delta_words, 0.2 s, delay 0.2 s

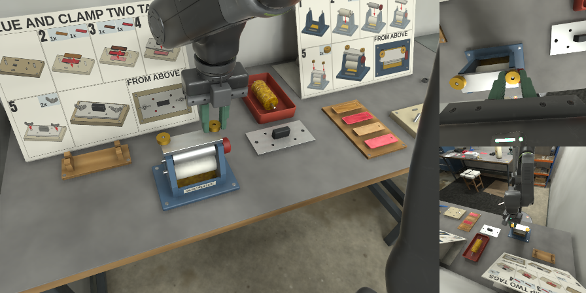R -1 402 446, 0 100 0, 95 0 30, 25. Base. Camera 535, 2 72 69, 100 -2 0

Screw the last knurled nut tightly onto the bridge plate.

R down 1 cw 8 close 25 B500500500
